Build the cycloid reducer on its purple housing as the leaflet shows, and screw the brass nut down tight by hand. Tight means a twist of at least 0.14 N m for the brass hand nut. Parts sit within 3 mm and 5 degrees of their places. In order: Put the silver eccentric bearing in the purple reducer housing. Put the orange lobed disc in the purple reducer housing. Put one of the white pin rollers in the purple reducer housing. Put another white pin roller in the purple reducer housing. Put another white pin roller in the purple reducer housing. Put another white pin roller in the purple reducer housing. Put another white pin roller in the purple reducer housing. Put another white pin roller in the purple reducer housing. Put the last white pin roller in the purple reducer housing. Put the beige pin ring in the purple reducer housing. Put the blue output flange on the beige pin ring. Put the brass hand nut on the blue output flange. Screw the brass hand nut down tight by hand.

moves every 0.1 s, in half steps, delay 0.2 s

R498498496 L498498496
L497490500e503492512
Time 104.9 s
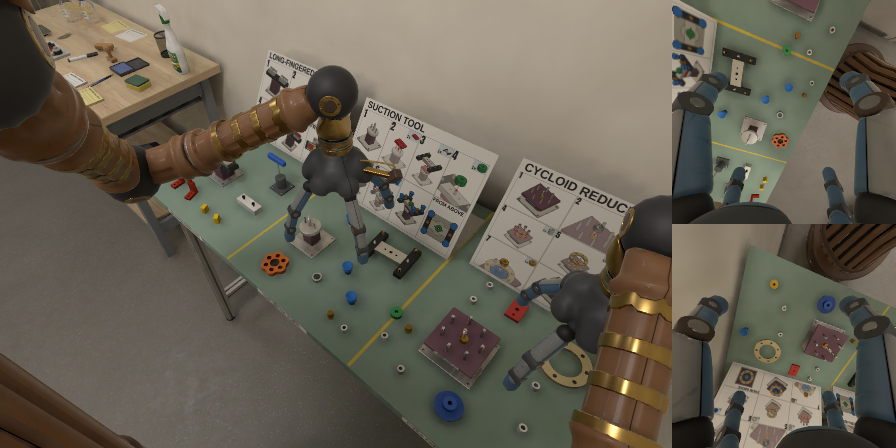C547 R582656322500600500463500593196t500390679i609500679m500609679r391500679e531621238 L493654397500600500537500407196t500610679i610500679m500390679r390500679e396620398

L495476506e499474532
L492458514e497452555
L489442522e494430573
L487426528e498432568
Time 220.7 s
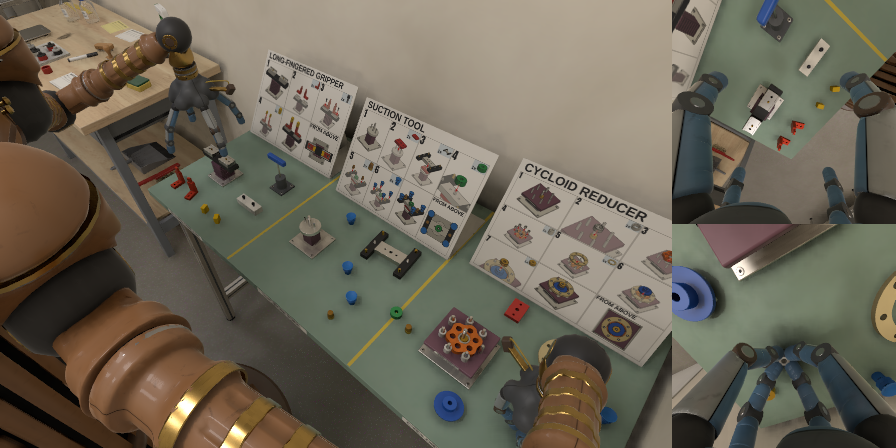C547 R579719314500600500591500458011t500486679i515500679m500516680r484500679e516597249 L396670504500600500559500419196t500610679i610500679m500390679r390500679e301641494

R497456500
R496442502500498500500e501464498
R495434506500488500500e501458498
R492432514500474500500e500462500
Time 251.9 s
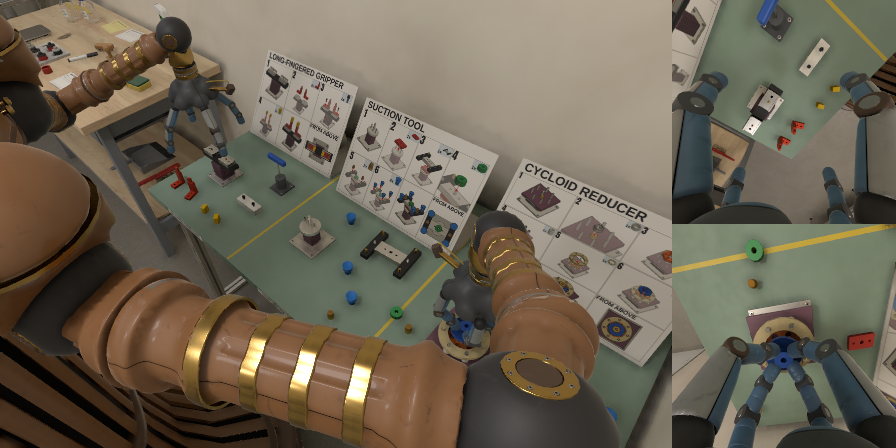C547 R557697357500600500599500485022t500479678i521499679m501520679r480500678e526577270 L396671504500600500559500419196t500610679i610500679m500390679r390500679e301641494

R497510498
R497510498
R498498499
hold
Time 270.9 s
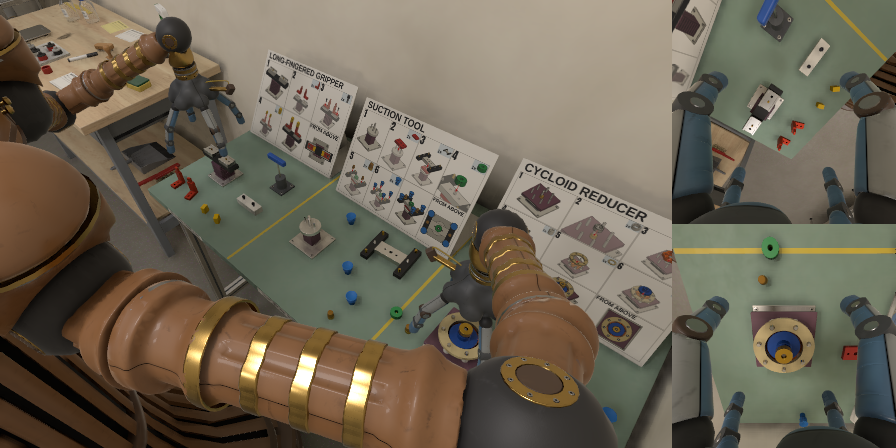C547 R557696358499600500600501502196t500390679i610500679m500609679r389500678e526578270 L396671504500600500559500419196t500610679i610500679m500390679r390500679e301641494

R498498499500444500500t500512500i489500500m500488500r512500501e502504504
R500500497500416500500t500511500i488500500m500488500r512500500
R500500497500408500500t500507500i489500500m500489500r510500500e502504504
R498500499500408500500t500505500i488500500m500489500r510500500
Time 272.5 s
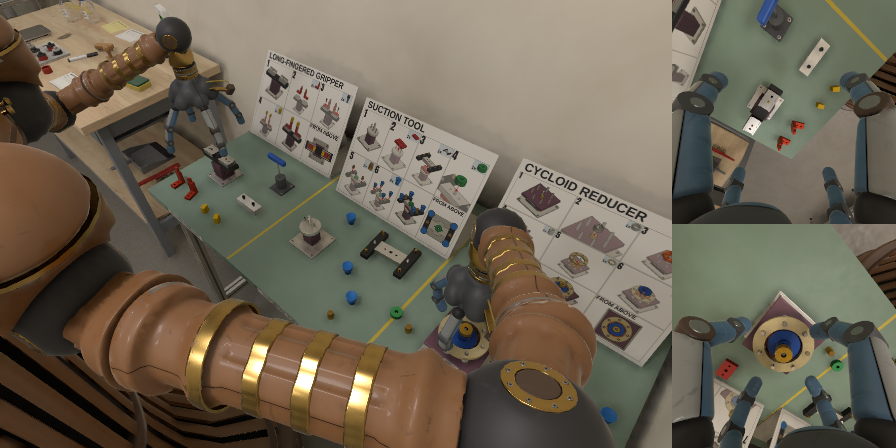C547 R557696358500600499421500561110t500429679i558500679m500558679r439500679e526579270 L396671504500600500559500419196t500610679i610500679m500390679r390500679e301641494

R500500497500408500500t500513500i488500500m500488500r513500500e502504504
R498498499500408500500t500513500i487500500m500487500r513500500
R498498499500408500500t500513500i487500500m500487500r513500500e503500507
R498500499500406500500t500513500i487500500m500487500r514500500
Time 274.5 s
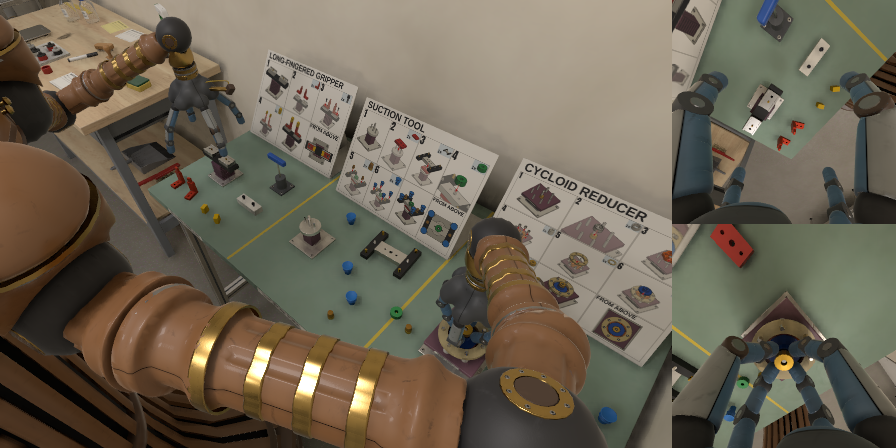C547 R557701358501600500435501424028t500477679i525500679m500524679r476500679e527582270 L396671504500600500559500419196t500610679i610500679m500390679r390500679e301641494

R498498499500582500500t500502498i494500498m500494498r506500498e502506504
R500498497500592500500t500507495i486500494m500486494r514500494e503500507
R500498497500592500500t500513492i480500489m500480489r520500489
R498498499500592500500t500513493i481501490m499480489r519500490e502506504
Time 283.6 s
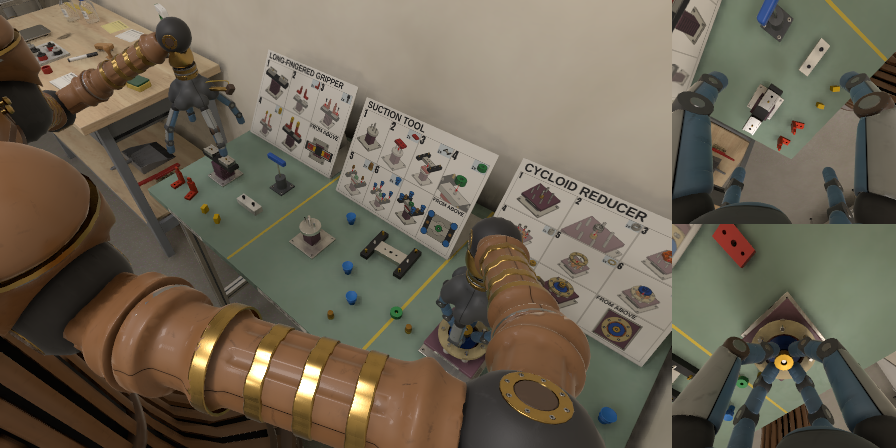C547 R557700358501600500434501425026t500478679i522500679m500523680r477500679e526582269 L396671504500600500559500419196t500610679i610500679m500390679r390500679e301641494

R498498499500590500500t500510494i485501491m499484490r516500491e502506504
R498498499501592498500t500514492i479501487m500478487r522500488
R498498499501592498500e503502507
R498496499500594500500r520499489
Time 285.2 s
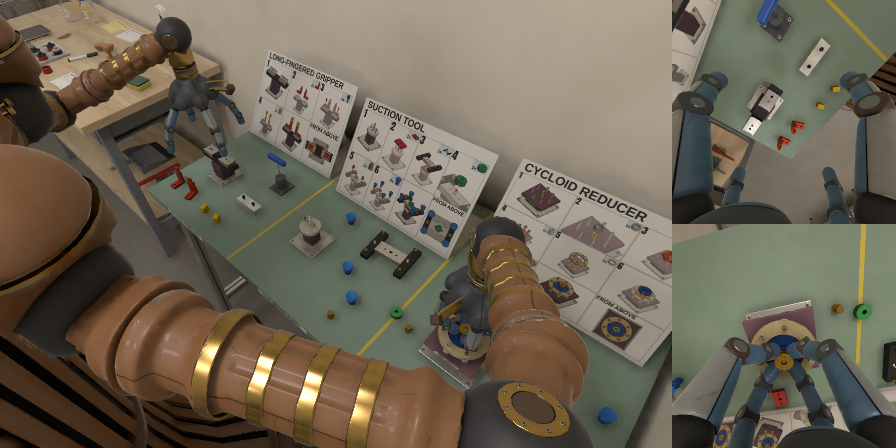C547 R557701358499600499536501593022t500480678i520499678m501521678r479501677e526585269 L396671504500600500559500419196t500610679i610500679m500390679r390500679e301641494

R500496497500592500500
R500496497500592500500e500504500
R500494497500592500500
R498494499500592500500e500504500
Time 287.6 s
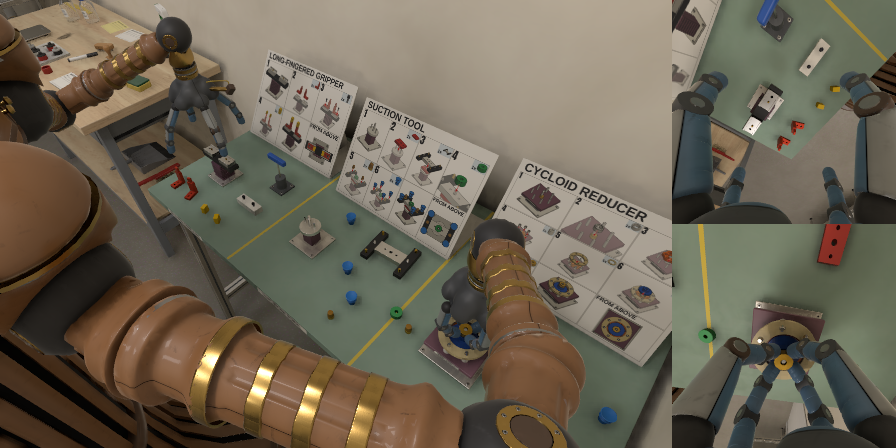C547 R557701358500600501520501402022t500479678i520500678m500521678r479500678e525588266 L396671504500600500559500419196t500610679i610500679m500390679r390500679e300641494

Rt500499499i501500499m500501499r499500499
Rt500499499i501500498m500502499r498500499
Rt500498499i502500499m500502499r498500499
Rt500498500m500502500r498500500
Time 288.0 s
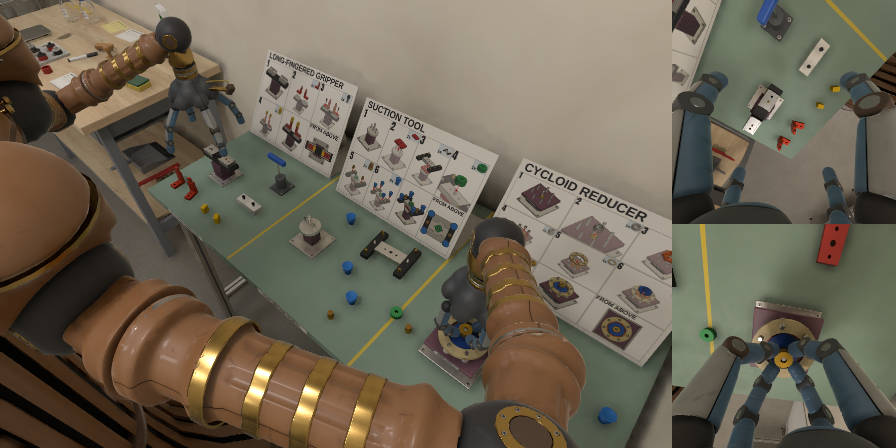C547 R557700357500600501519501402027t500477678i523500678m500523678r477500678e525588266 L396671504500600500559500419196t500610679i610500679m500390679r390500679e300641494

Rt500499500
Rt500499501i502500501m500502501r499500501
Rt500499501i502500501m500502501r498500501
R498500499500478500500t500499501
R498500499500440500500i502500500m500502500
R500498500501416498500t500499500e503498507
R500498500501408498500
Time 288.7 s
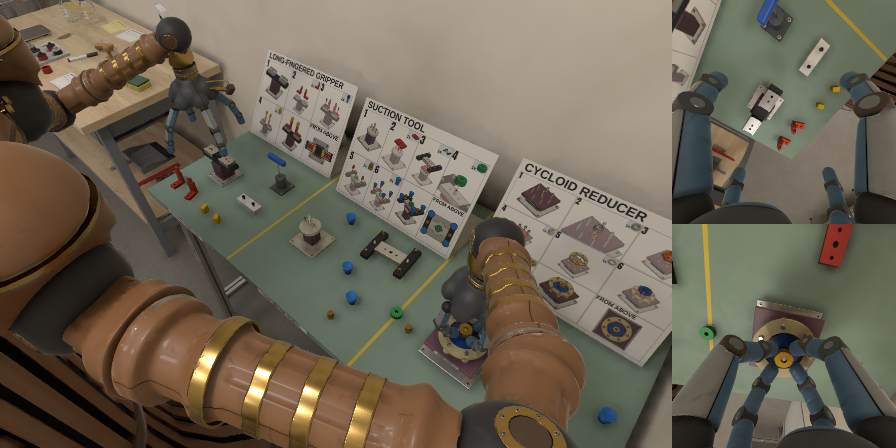C547 R557700357500600501533501405032t500474679i526500679m500526679r474500678e525588266 L396671504500600500559500419196t500610679i610500679m500390679r390500679e301641494

R498498499500406500500e505494511
R497498498500408500500
R500498497500408500500e503500507
R497500498500408500500e503498507
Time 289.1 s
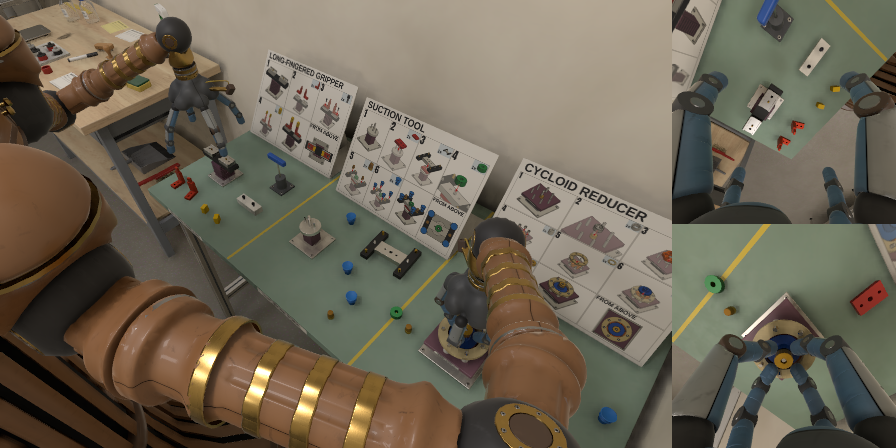C547 R557699358500600501586501450034t500473678i527500679m500527679r474500678e525587266 L396670504500600500559500419196t500610679i610500679m500390679r390500679e300641494

R498498499500408500500
R500498500500408500500e505498511
R498498499500408500500
R498498499500408500500e505500511
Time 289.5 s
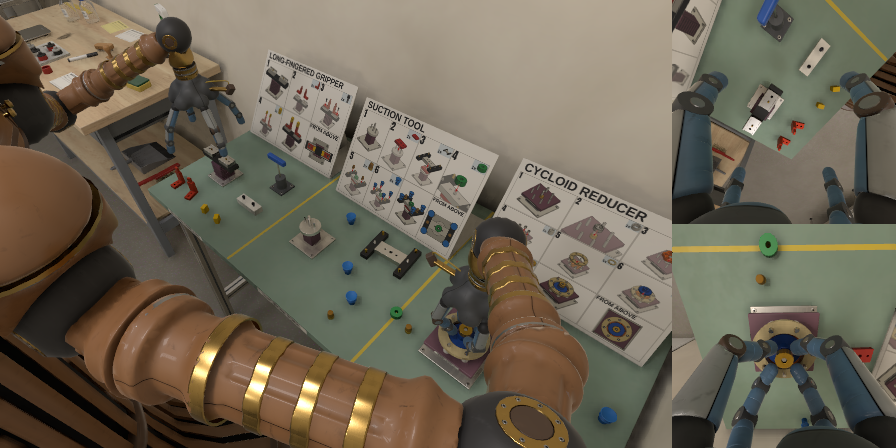C547 R557700358499600501598501519034t500473678i527500679m500527679r474500678e526586267 L396671504500600500559500419196t500610679i610500679m500390679r390500679e301641494

R498500499500408500500
R498500499500408500500e505498514
R498500499500408500500
R498496499500408500500e503496507
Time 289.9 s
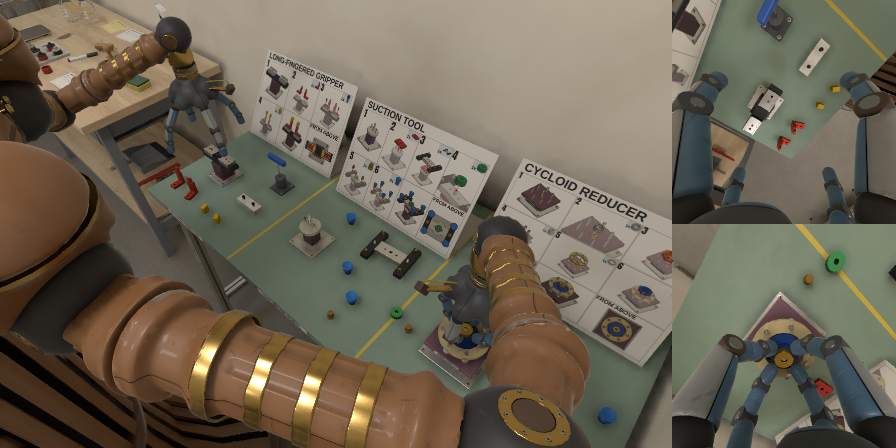C547 R557700358498600500562501579034t500473678i527500679m500527679r474500678e526585268 L396671504500600500559500419196t500610679i610500679m500390679r390500679e301641494

R498496499500408500500
R498498499500408500500e505500511
R498500499500408500500
R498500499501408498500e503496507
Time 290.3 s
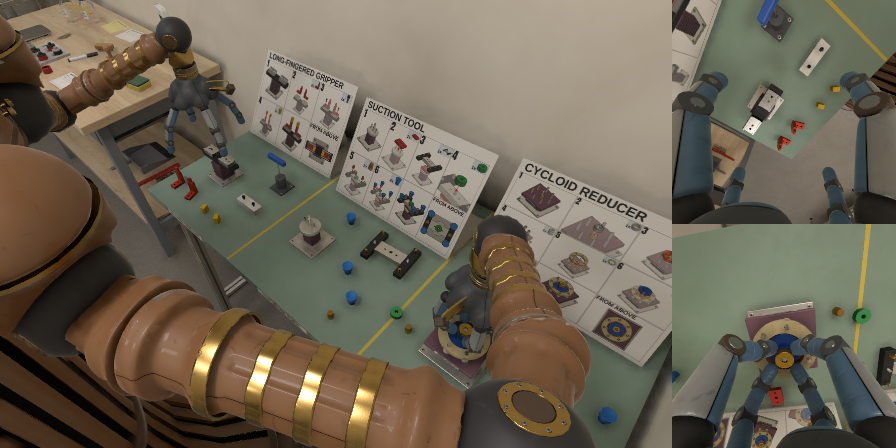C547 R557700358499600499495501600034t500473678i527500679m500527679r474500678e526585269 L396671504500600500559500419196t500610679i610500679m500390679r390500679e301641494

R498500499501408498500
R498496499500408500500e503498507
R498498499500408500500
R498498499501408498500e503498507
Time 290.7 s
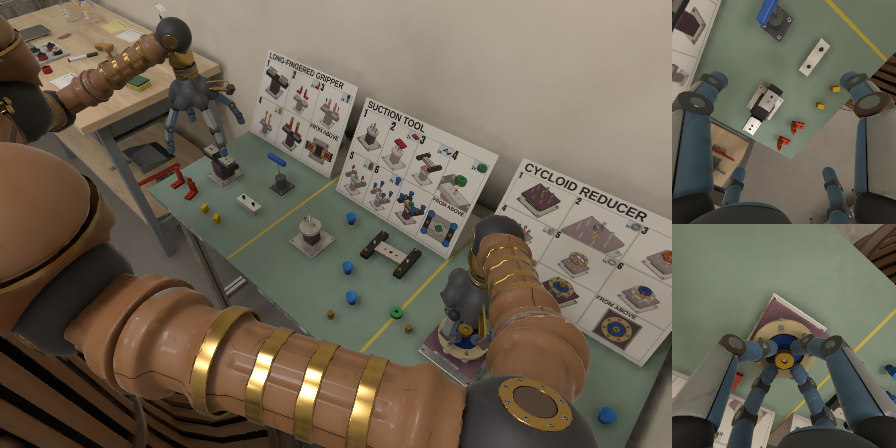C547 R557700358500600499430501572034t500473678i527500679m500527679r474500678e526584269 L396671504500600500559500419196t500610679i610500679m500390679r390500679e301641494

R497500498500408500500
R498498499500408500500e503498507
R498500499500408500500
R498498499501408498500e500494503
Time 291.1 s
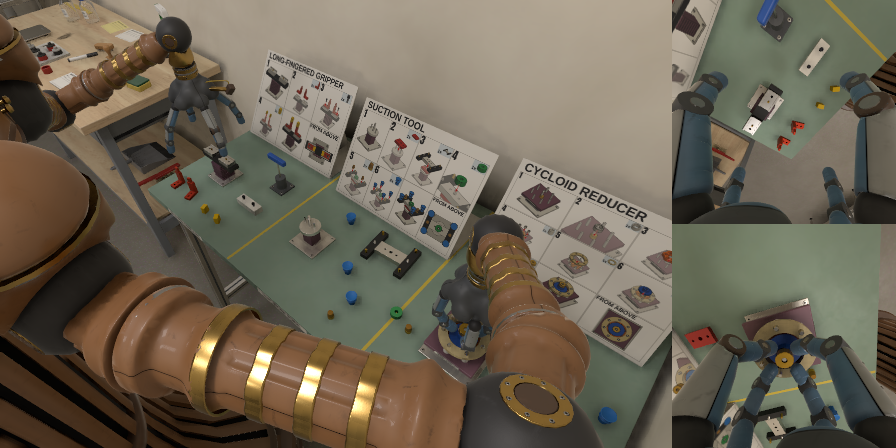C547 R557700358500600499400501508034t500473678i527500679m500527679r474500678e527583269 L396671504500600500559500419196t500610679i610500679m500390679r390500679e301641494

R498498496501408498500
R500498497500408500500e500498500
R498498499500430500500
R498498499500468500500
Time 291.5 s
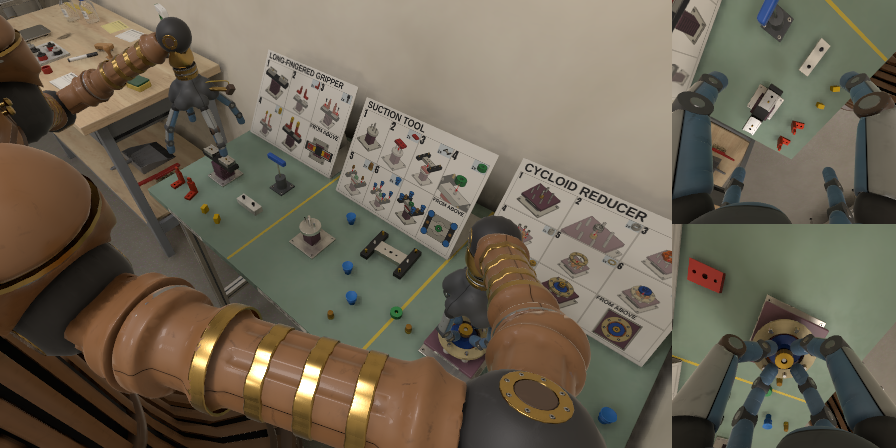C547 R557700357501600500420501441034t500473678i527500679m500527679r474500678e526582269 L396671504500600500559500419196t500610679i610500679m500390679r390500679e301641494

hold
hold
hold
hold
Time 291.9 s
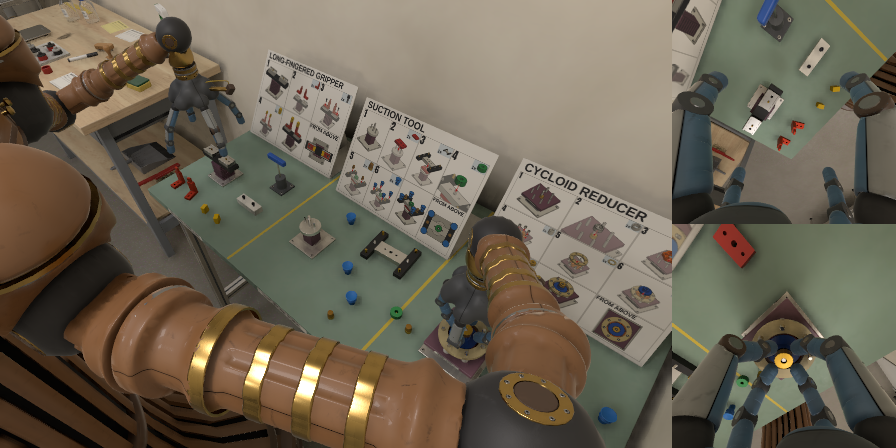C547 R557700357501600500435501424034t500473678i527500679m500527679r474500678e526582269 L396671504500600500559500419196t500610679i610500679m500390679r390500679e301641494

R498500499
R498502499
R498502499
hold
hold
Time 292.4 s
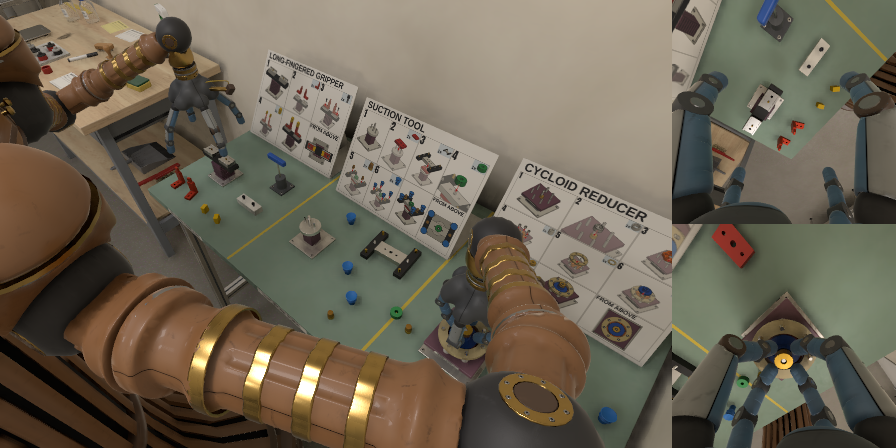C547 R557700358501600500435501424034t500473678i527500679m500527679r474500678e526582269 L396671504500600500559500419196t500610679i610500679m500390679r390500679e301641494

R498500499t500502500i498500500m500497500r502500500
Rt500504500i495500500m500495500r504500500
Rt500504500r504500500
R498498499500506500500t500504500i495500500m500495500r504500500
R498498499500540500500t500504500i495500500m500495500r505500500e503498507
R498498499500576500500t500499500i499500500m500499500r501500500
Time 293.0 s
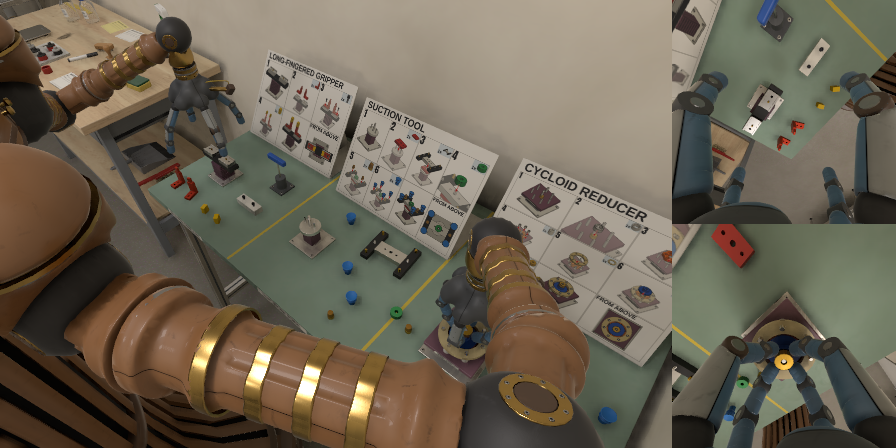C547 R557701358501600500435501424027t500477679i523500679m500523679r477500679e526583269 L396671504500600500559500419196t500610679i610500679m500390679r390500679e301641494

R498498499500590500500t500505497i491501495m499491495r508500495
R498500499500592500500t500511494i483501490m499483490r516499491e502504504
R498500499500592500500t500515492i478501487m499478487r521499488
R500496500500592500500
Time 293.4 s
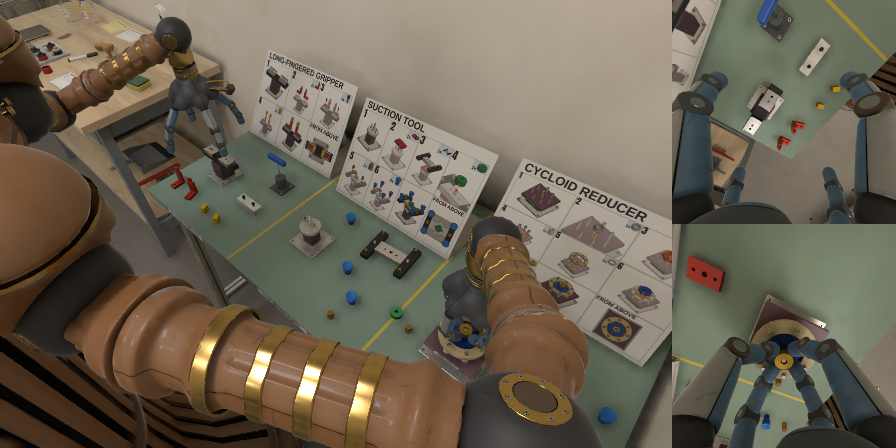C547 R557701358501600499404501471023t500478678i521499679m501521679r479500678e526583269 L396671504500600500559500419196t500610679i610500679m500390679r390500679e301641494

R498496499500592500500t500513493i480501488e502506504
R498496499498592499500
R498496499498592499500e502502504
R498496499500592500500
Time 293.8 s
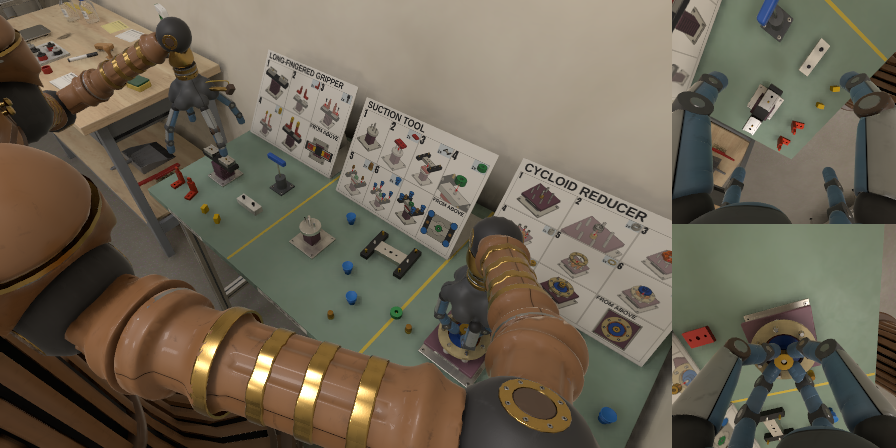C547 R557701358500600499409501541022t500480678i520499678m501521678r479500678e527584269 L396670504500600500559500419196t500610679i610500679m500390679r390500679e301641494

R498496499500592500500e503504507
R498496499500592500500
R498496499500592500500e500504500
R498496499500592500500
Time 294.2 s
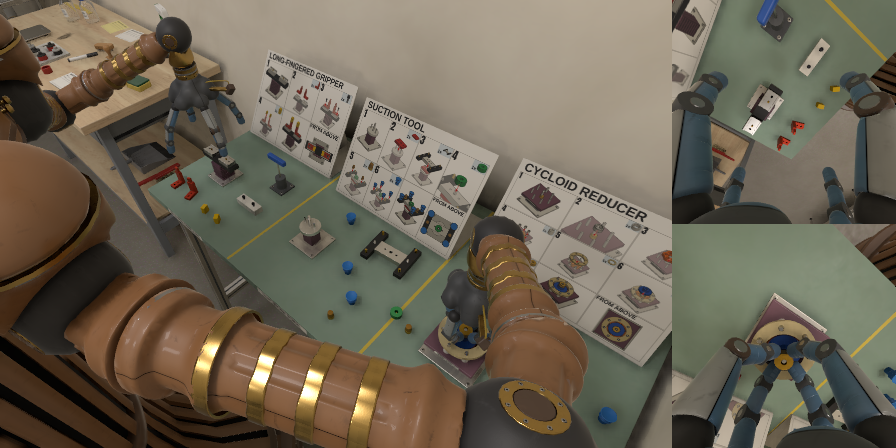C547 R557701358500600498458501591022t500480678i520499678m501520678r479500678e526585269 L396671504500600500559500419196t500610679i610500679m500390679r390500679e301641494

R498496499500592500500e502506504
R498496499500592500500
R498496499500592500500e500502500
R500496497500594500500
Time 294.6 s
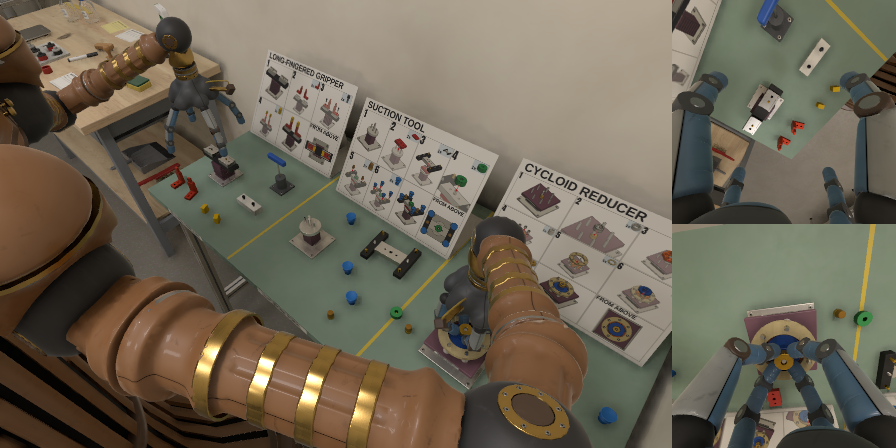C547 R557701358499600499528501596022t500479678i520499678m501520678r479500678e526586268 L396670504500600500559500419196t500610679i610500679m500390679r390500679e300641494

R498496499500592500500i480502489m498479488r520498489e500502500
R498496499500592500500
R498496499500592500500
R498496499500592500500e500504500
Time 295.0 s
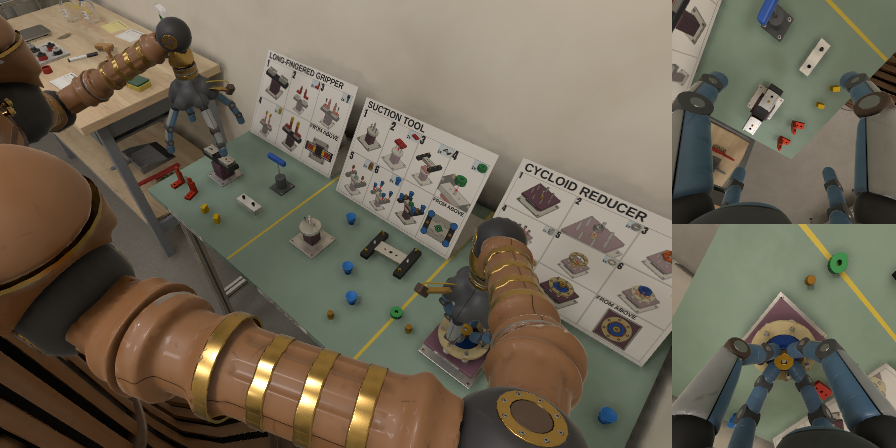C547 R557701358498600500584501554022t500479678i520499678m500520678r479500678e526587268 L396671504500600500559500419196t500610679i610500679m500390679r390500679e301641494

R498496499501592498500
R498496499501592498500e500504500
R498496499500592500500
R498496499500592500500e502506504
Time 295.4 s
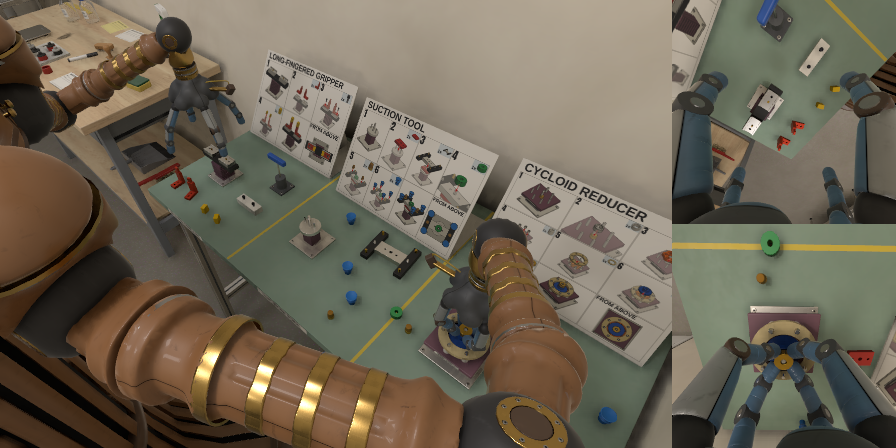C547 R557701358499600501599501485022t500479678i520500678m500520678r479499678e526588267 L396671504500600500559500419196t500610679i610500679m500390679r390500679e301641494

R498496499500594500500
R497496498500594500500e501506498
R497496498501592498500
R498496499501584498500e500506500
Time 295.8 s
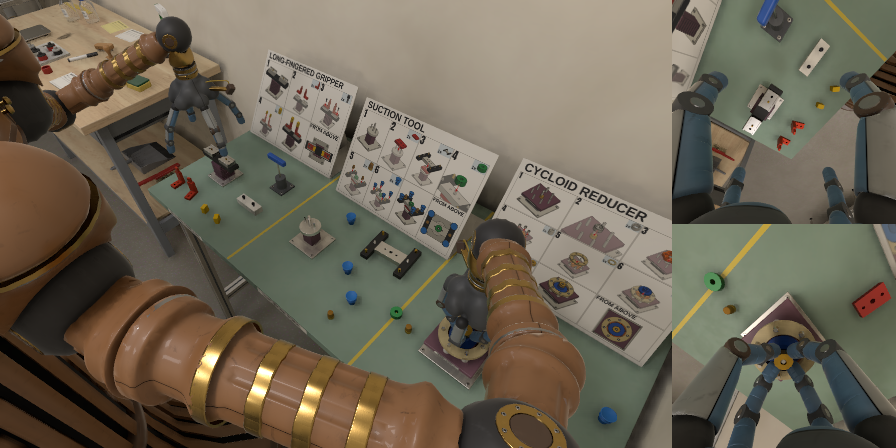C547 R557701358500600501565501424022t500479678i520500678m500520678r479499678e525589266 L396671504500600500559500419196t500610679i610500679m500390679r390500679e301641494

R498496499500552500500i481500489m500480488r521500488
R498496499500518500500
hold
hold
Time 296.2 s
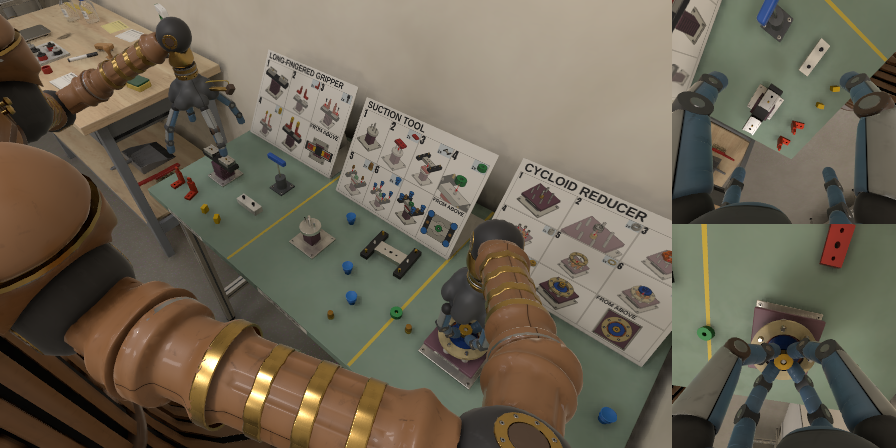C547 R557701357500600501520501402022t500479678i520500678m500520678r479500678e525590265 L396671504500600500559500419196t500610679i610500679m500390679r390500679e301641494

hold
hold
R498494499
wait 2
R498492499t500507497i490500495m500490495r511500495
Rt500499500i499500500m500499500r501500500
R498492499i501500500m500501500r499500500
Rt500499499i501500499m500501499r499500499
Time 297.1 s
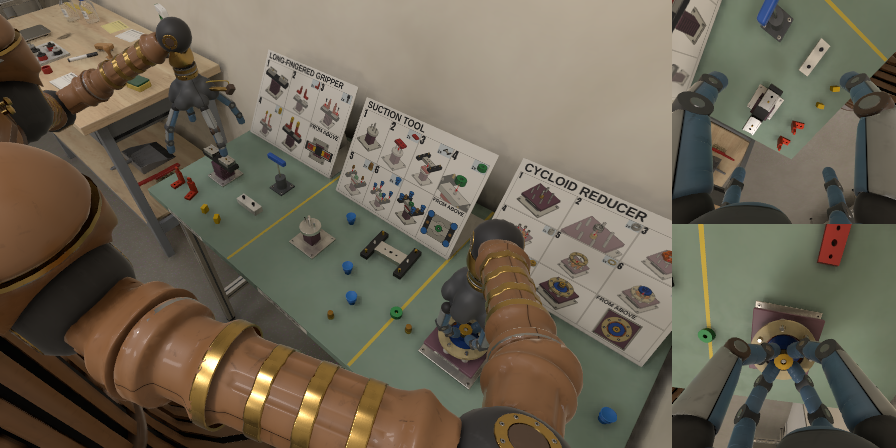C547 R557701357500600501520501402023t500478679i521500679m500521679r478500679e525590265 L396671504500600500559500419196t500610679i610500679m500390679r390500679e301641494

Rt500499499i502500499m500502499r499500499
Rt500498499i503500499m500502499r498500499
Rt500497500i503500500m500503500r498500500
Rt500499500r498500500
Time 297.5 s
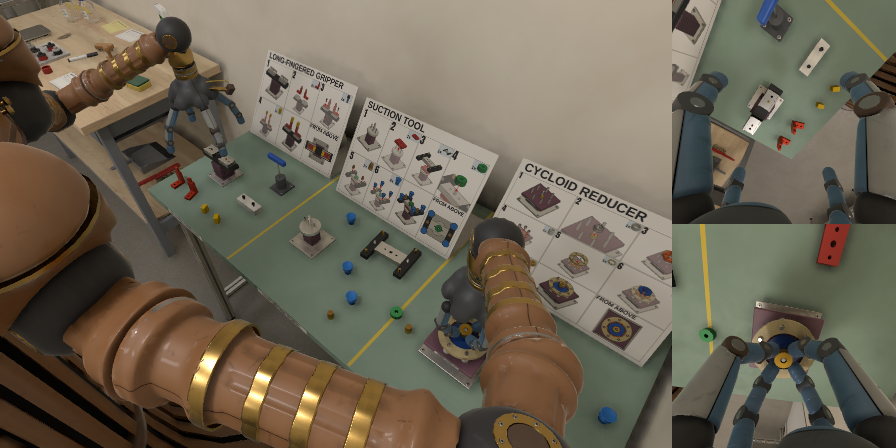C547 R557700357501600501520501402028t500476678i523500678m500523678r476500678e525590265 L396671504500600500559500419196t500610679i610500679m500390679r390500679e301641494

Rt500499501i502500501m500502501
Rt500499501
R497498500500478500500
R497498500500440500500i501500500m500501500r499500500e505498506
R498498499500416500500
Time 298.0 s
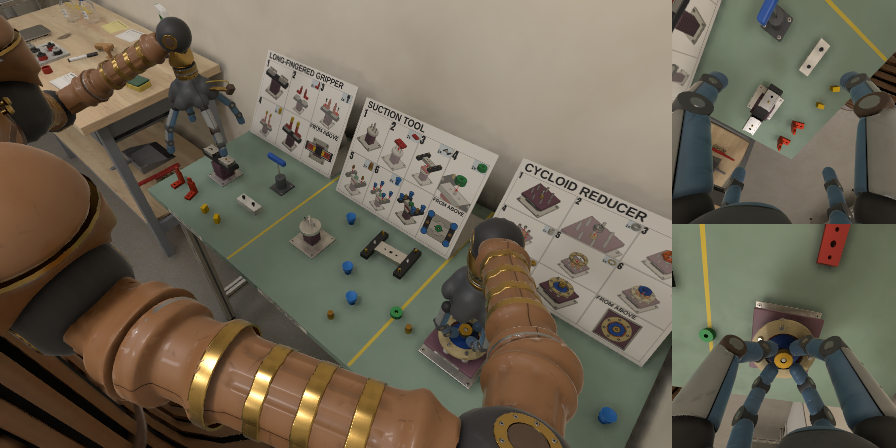C547 R557700358500600501527501404033t500474679i526500679m500526679r474500678e525590265 L396671504500600500559500419196t500610679i610500679m500390679r390500679e301641494

R500498497500408500500e503496507
R500498497500408500500e505492511
R498498499500408500500
R498498499500408500500e503498507
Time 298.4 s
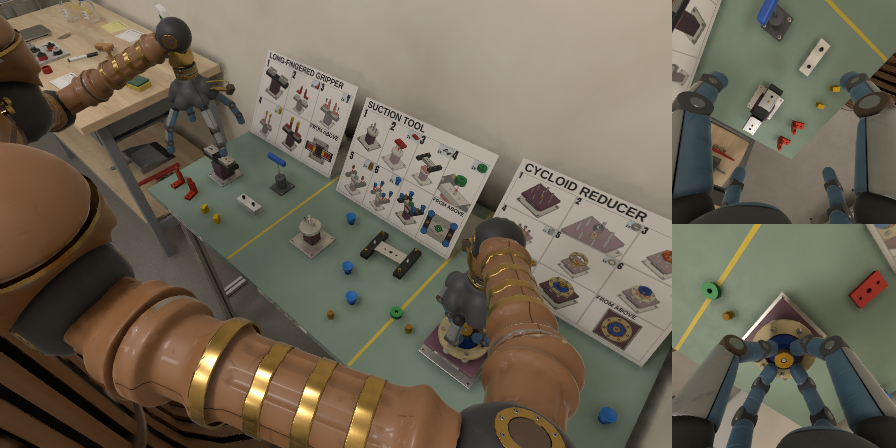C547 R557700358500600501582501442033t500474679i526500679m500527679r474500678e525588266 L396671504500600500559500419196t500610679i610500679m500390679r390500679e301641494

R498500499500408500500e505496511
R498498499500408500500
R500498497500408500500e505498511
R500500497500408500500
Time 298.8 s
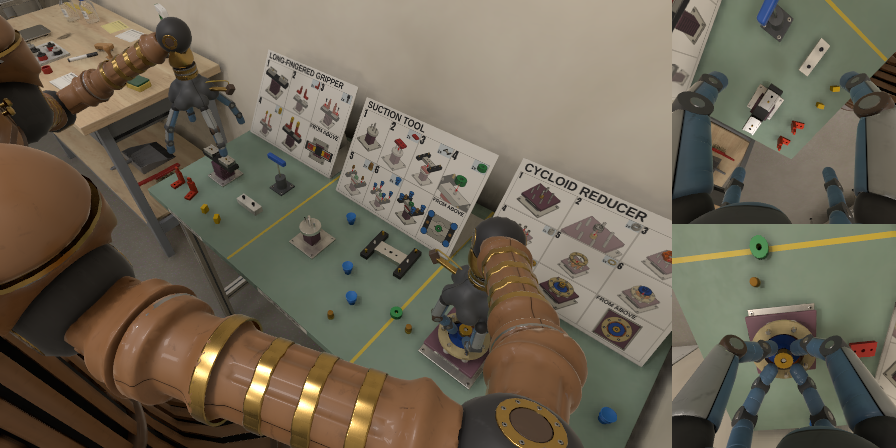C547 R557700358499600501599501510033t500474679i526500679m500527679r474500678e526587267 L396670504500600500559500419196t500610679i610500679m500390679r390500679e301641494

R498498499500408500500e503498510 Le502498504
R498500499500408500500
R498498499500408500500e505496514
R497498500500408500500
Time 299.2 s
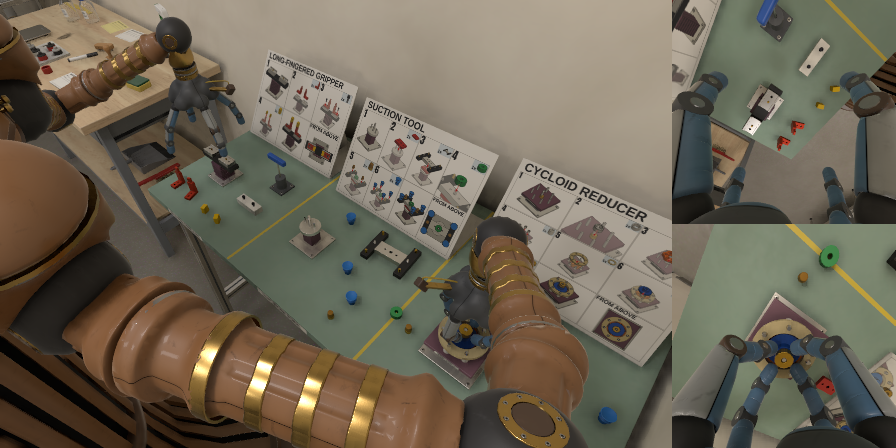C547 R557700358499600500568501573033t500474679i526500679m500527679r473500678e526587268 L396671504500600500559500419196t500610679i610500679m500390679r390500679e300641494

R497498500500408500500e503498507
R498498499500408500500
R498498499500408500500e503496507
R498496499500408500500
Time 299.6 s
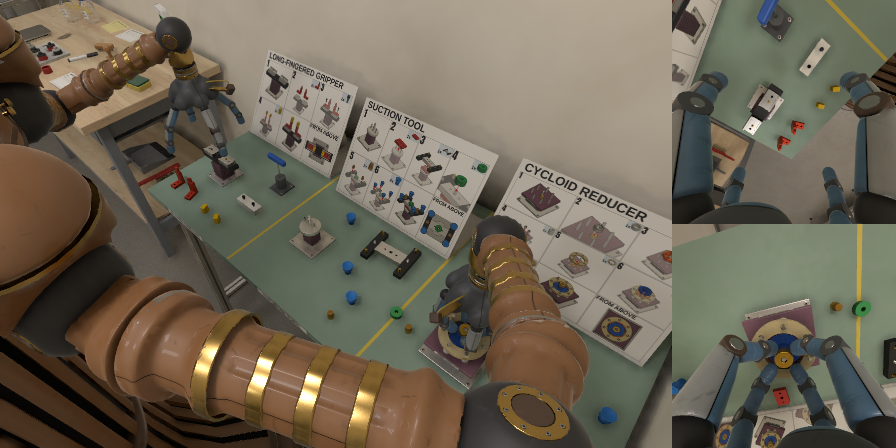C547 R557700358499600499504501600033t500474679i526500679m500527679r473500678e526586268 L396671504500600500559500419196t500610679i610500679m500390679r390500679e301641494

R498498499500408500500e505496511
R498500499500408500500 Le506500499
R498498499500408500500
R497500498500408500500e503500507
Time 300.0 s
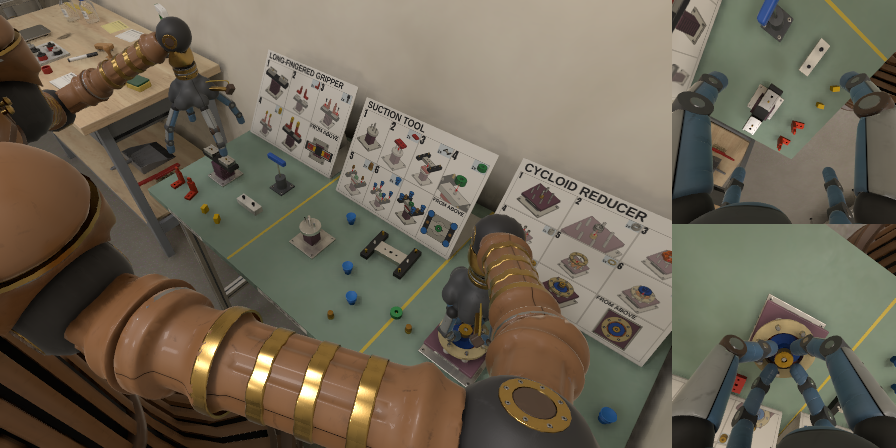C547 R557700358500600499437501578033t500474679i526500679m500527679r473500678e527584269 L396670504500600500559500419196t500610679i610500679m500390679r390500679e301641494

R500496497501408498500
R498498499501408498500e500496500
R497500498500408500500
R500498497500408500500e503500507
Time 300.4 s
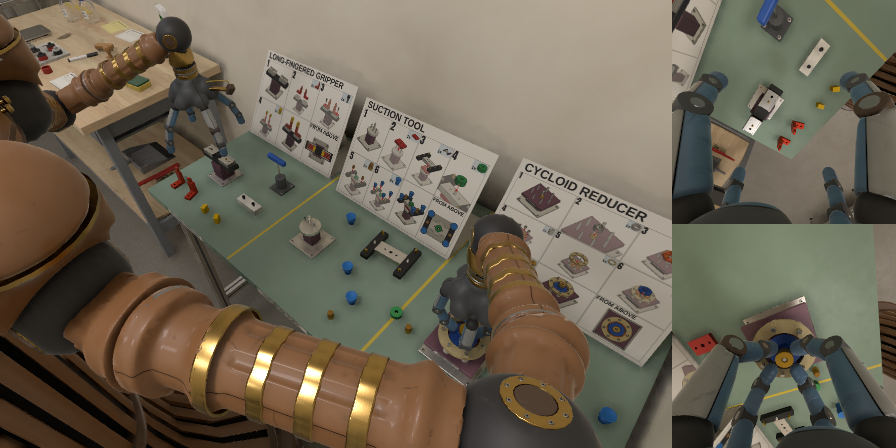C547 R557700358501600499401501517033t500474679i526500679m500527679r473500678e526583269 L396671504500600500559500419196t500610679i610500679m500390679r390500679e301641494

R500500497500408500500
R498500499500408500500e503496507
R498498499500408500500
R498496499501430498500
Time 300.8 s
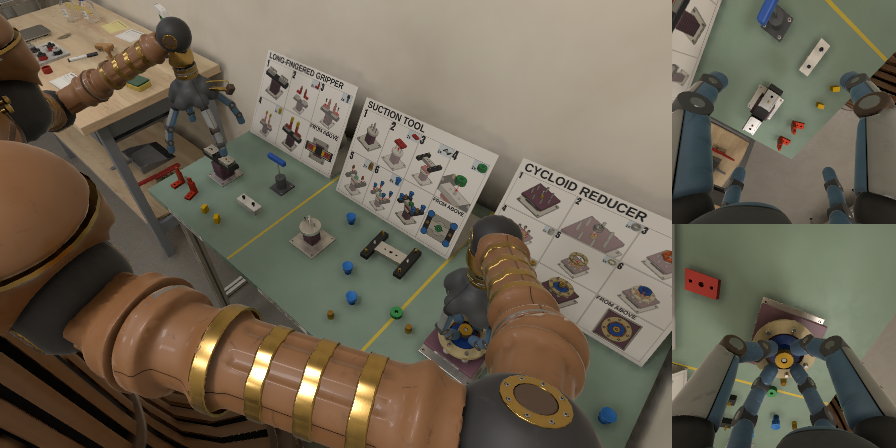C547 R557700358501600499415500448033t500474679i526500679m500527679r473500678e527583269 L396671504500600500559500419196t500610679i610500679m500390679r390500679e301641494

R498498499501468498500
hold
R498500499
hold
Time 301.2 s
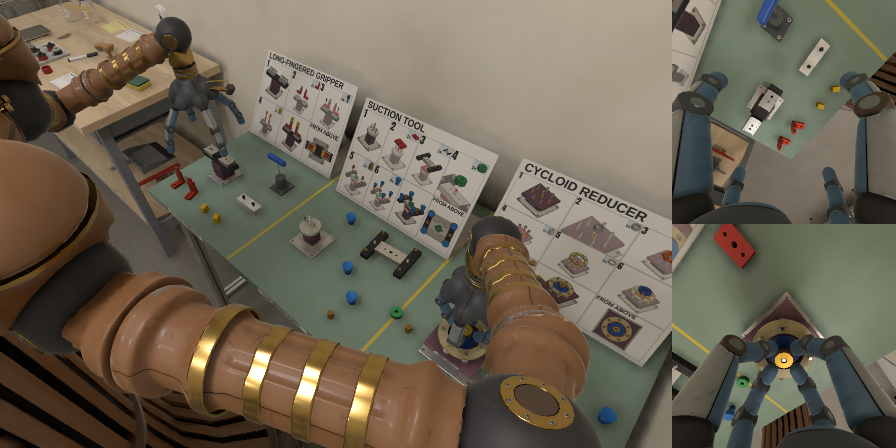C547 R557700358502600500436501423033t500474679i526500679m500527679r473500678e526583269 L396671504500600500559500419196t500610679i610500679m500390679r390500679e301641494

hold
hold
R498500499
hold
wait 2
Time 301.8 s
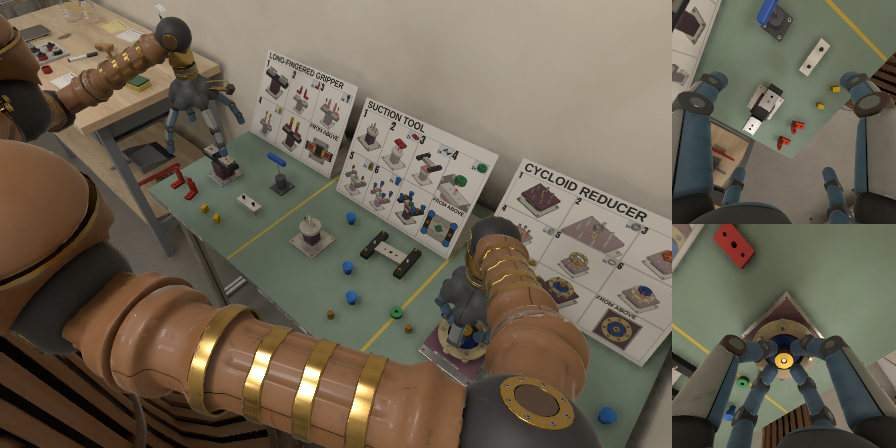C547 R557700358502600500435501424033t500474679i526500679m500527679r473500678e526583269 L396671504500600500559500419196t500610679i610500679m500390679r390500679e301641494

R498500499t500505500i496500500m500495500r504500500
hold
R498500499t500505500i495500500m500495500r504500500
R498498499500506500500t500505500i495500500m500494500r505500500
R498498499500540500500t500499500i495500500m500499499e503500507
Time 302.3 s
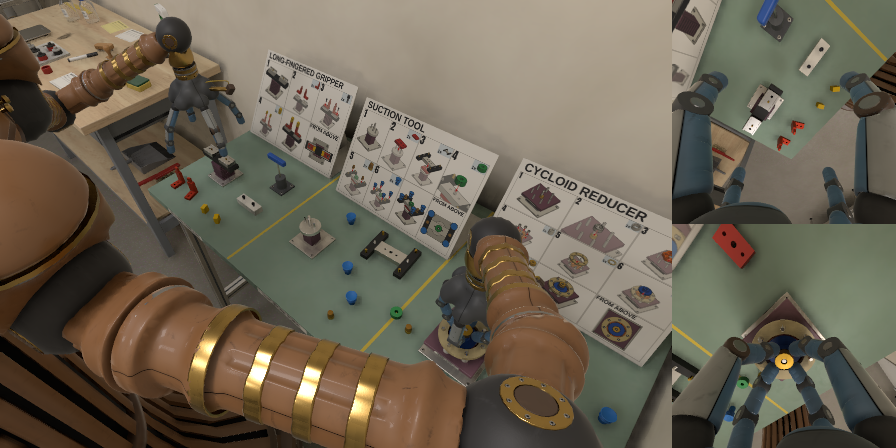C547 R557700358502600500435501424026t500478679i523500679m500523679r477500679e526583269 L396671504500600500559500419196t500610679i610500679m500390679r390500679e301641494

R498500499500576500500t500503498i496501498m500495497r504500498
R498500499500590500500t500509495i488501493m499486492r511500493e503506507
R498500499500592500500t500515492i481501488m499479489r518499489
R498498499500592500500t500515491i479501487m499478487r520499488e502504504
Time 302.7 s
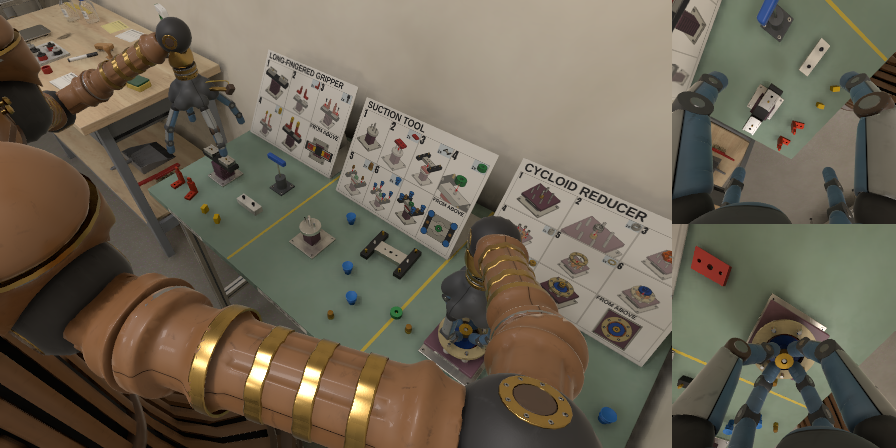C547 R557700358501600499407501462023t500479679i521499679m500522679r479500678e526583269 L396671504500600500559500419196t500610679i610500679m500390679r390500679e301641494

R498496499500592500500t500515492m499478488
R498496499500592500500i480502488e502506504
R498496499500592500500t500514492e503502507
R498496499500592500500
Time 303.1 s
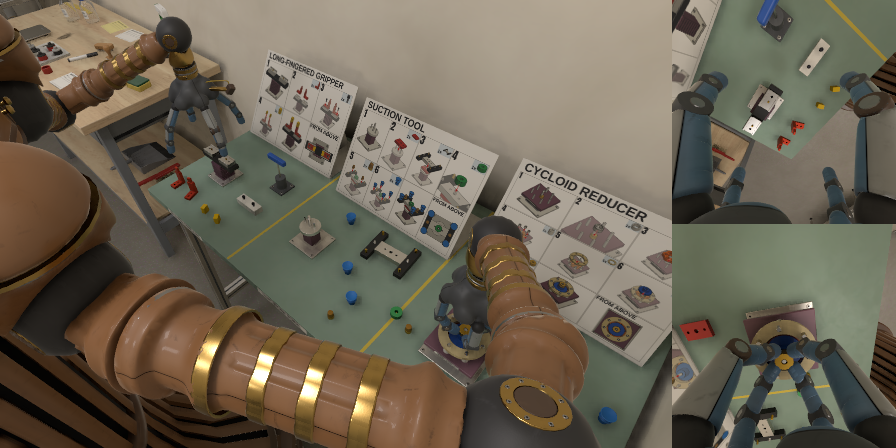C547 R557701358500600499405501532021t500480678i520499678m500521678r479500678e527585269 L396671504500600500559500419196t500610679i610500679m500390679r390500679e301641494

R497496500500592500500e502506504
R497496500500592500500
R498496499500592500500e503504507
R498496499500592500500
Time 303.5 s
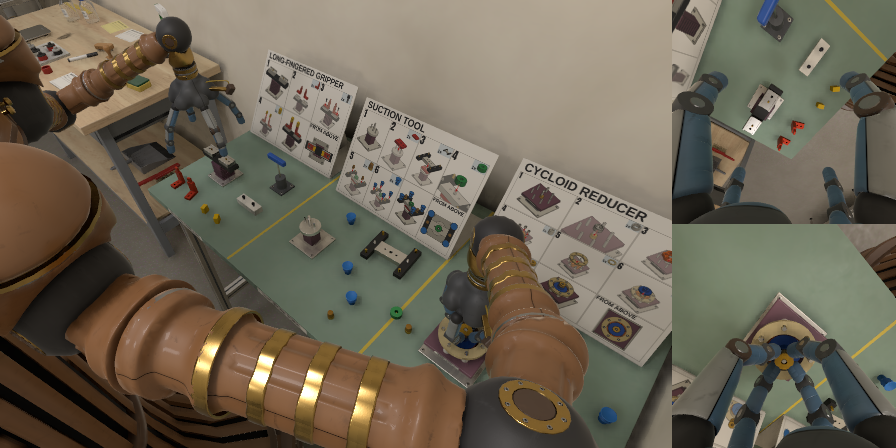C547 R557701358499600498450501587021t500480678i520499678m500521678r479500678e526585269 L396670504500600500559500419196t500610679i610500679m500390679r390500679e301641494

R498496499500592500500
R498496499500592500500e502504504
R498496499500592500500
R498496499500592500500e500504500
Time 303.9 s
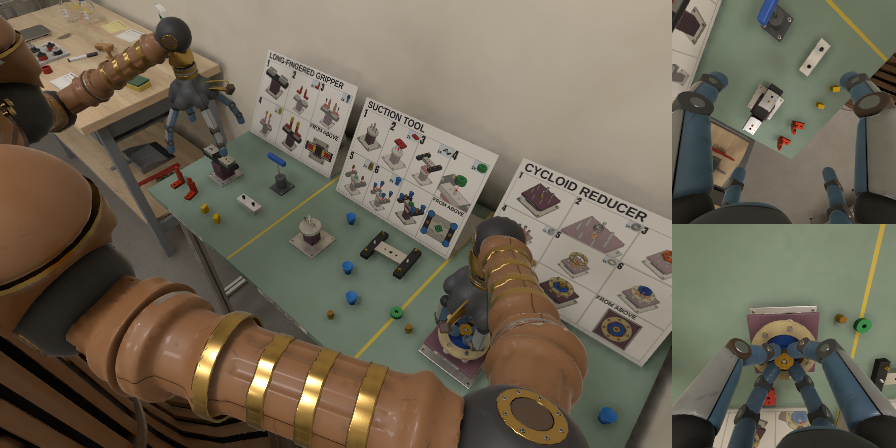C547 R557701358498600499519501598021t500480678i520499678m500521679r479500678e526586268 L396670504500600500559500419196t500610679i610500679m500390679r390500679e301641494

R500496500500592500500
R500496500498592499500e500506500
R498496499500592500500m499479488r519498489
R498496499500592500500e500504500
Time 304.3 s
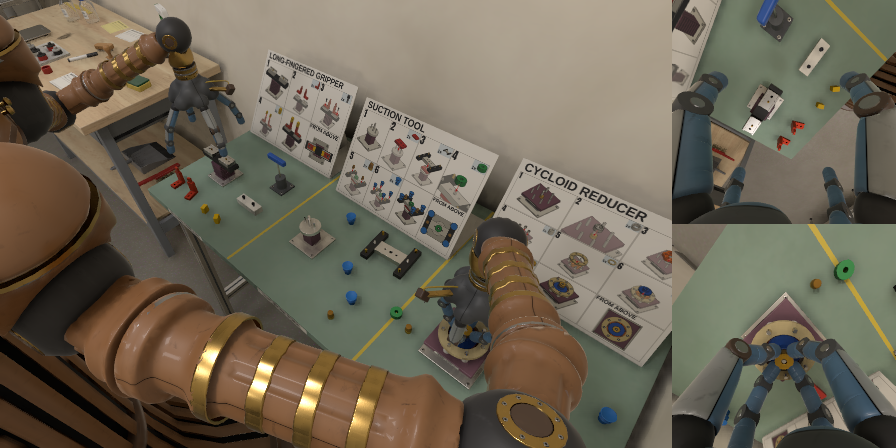C547 R557701358498600500579501562021t500480678i520499678m500521679r479500678e526588268 L396671504500600500559500419196t500610679i610500679m500390679r390500679e301641494

R498496499500592500500
R498496499501592498500e500504500
R498496499501594498500
R498496499500592500500e502506501
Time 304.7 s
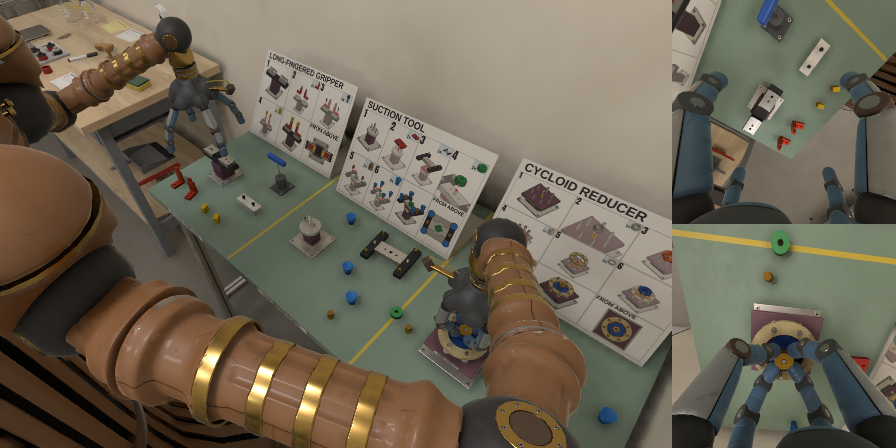C547 R557701358499600501600501495021t500480678i520499678m500521679r479499678e525588266 L396671504500600500559500419196t500610679i610500679m500390679r390500679e301641494

R498496499500592500500
R498496499500592500500e502504504
R498496499500592500500
R498496499500592500500e500508500
